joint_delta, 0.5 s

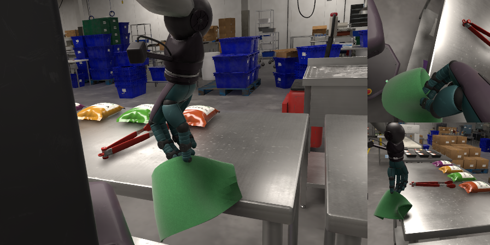R joints 67 -1 -7 129 16 55 -109, 150 -235 89, -36 -17 -92, 82 40 -40, 4, tips 15 36 124, 21 56 126, 4 54 125, -13 49 122, -27 51 109. Torso joints 677. Camera -332 -66 297, 90 -33 -27, -36 -93 -7

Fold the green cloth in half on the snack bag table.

R430525560563560388569497t500503500i500500499m500499500r500500500l500500500
